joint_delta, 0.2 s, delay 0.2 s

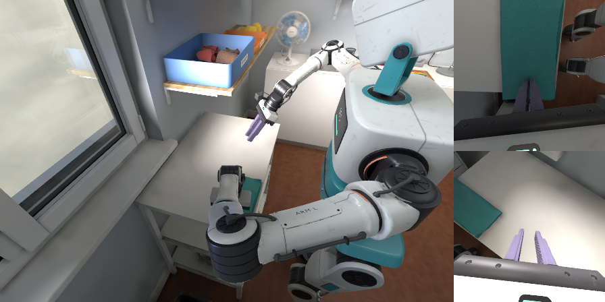R joints 98 71 -115 130 -119 50 40, 447 -230 905, 44 24 -87, 48 -88 0, 28. L joints 89 38 -117 108 -99 61 -7, 408 150 800, 1 -6 -100, -98 -18 0, 4. Torso joints 378. Base. Camera 254 578 1545, 27 -70 -66, -94 -34 -2

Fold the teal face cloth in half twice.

L501521496505498498484503 B500500500
